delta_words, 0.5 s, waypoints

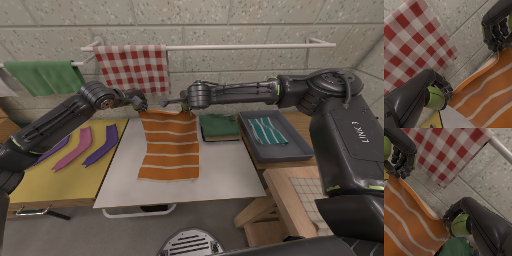R -30 358 472, -7 96 27, -21 -28 94, 0, tips 16 45 122, 22 57 125, 4 53 125, -13 50 122, -28 52 109. L -220 357 473, 6 96 27, -20 28 -94, 0, tips 16 -44 122, 21 -57 125, 4 -55 124, -13 -53 121, -27 -55 110. Base. Head -8 45. Camera 587, 0 71 71, 100 0 0

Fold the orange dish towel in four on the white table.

R down 35 near 25 tipaway 0t501511495i499489496m500497499r500501500l500501500 L down 35 near 25 tipaway 0t501490496i499509497m500502499r500499500l500500500 B500500500 E499500
